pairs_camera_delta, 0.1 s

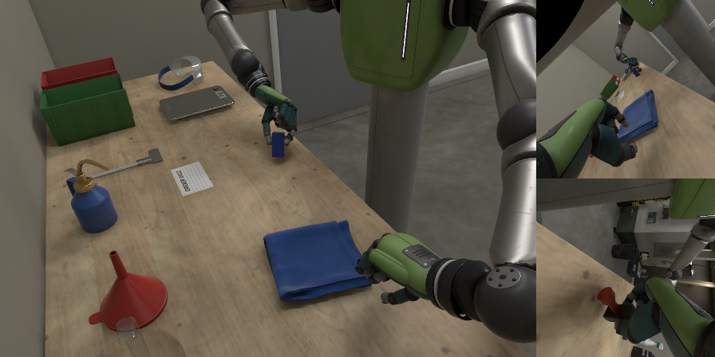R 26 -95 1026, -10 97 -20, 97 5 -22, 15, tips 15 26 124, 15 66 125, 6 45 63, -10 43 56, -22 42 51. L 164 152 613, -27 59 77, 39 79 -47, 19, tips 15 -23 124, 16 -70 126, 6 -44 74, -10 -41 66, -21 -39 59. Camera 1476, -9 -81 -58

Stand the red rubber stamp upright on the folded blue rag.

R: position x=+3 y=+5 z=-12 rotation rx=+3.6 ry=+4.0 rz=+1.6 grip=-15 thumb thumb_x=+0 thumb_y=+9 thumb_z=-2 index index_x=+1 index_y=-8 index_z=-2 middle middle_x=+0 middle_y=-1 middle_z=+0 ring ring_x=+0 ring_y=+0 ring_z=+0 little little_x=+0 little_y=+0 little_z=+0 | L: position x=+0 y=+0 z=+0 grip=+1 thumb thumb_x=+0 thumb_y=+0 thumb_z=+1 index index_x=+0 index_y=+0 index_z=+0 middle middle_x=+0 middle_y=+0 middle_z=+0 ring ring_x=+0 ring_y=+0 ring_z=+0 little little_x=+0 little_y=+0 little_z=+0
